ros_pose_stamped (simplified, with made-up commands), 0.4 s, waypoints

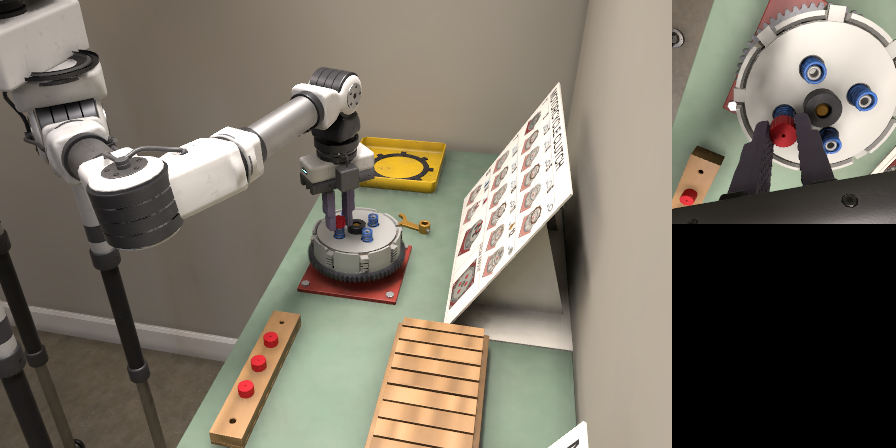R 650 83 116, 0 0 -100, 75 66 0, 20. Base. Camera 895 -813 685, -23 82 -53, 97 25 -3
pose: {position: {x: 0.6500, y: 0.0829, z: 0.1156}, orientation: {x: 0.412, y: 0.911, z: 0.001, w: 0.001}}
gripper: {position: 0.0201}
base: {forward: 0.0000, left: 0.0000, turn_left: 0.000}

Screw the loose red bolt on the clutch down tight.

pose: {position: {x: 0.6498, y: 0.0829, z: 0.1156}, orientation: {x: 0.787, y: 0.617, z: 0.000, w: 0.001}}
gripper: {position: 0.0004}
